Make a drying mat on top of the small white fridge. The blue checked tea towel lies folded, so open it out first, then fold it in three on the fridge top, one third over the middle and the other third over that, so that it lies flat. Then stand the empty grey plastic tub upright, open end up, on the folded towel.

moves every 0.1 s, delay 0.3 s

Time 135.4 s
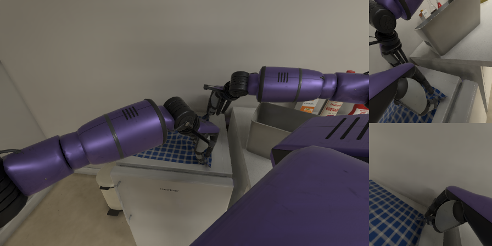C535 R539631468478596517512486598000t525582714i537596719m507594717r478593713l452596691e662551363 L523644389500600500437501422007t527442717i528392719m511425626r483429613l462431602e405570290 E462534

L500503499m500500501
Lt500506501i499494501
hold
Lt501497500i500501500m500500499
Lt501485497i501513497m500500495r500499496l500500496
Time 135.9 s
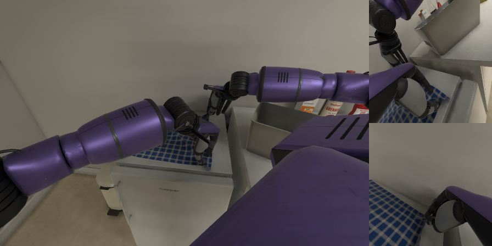C535 R539631468478596517512486598000t525582714i537596719m507594717r478593713l452596691e662551363 L523644389500600500437500423018t526450717i527388718m511423630r483430615l463431604e405570290 E462534

L500502499t502475494i503522494m500501494r500500495
Lt502479494i503520494m500501494r500500495l501499496
L501501498t502485495i503517494m500500494r500500495l501499496
L501501498t500493498i501507498m500500494r500499495l501499496
Lt500497500i500504500m500500495r500499495l501499496
L501502499t500501501i500501501m500500495r500499495l500499496
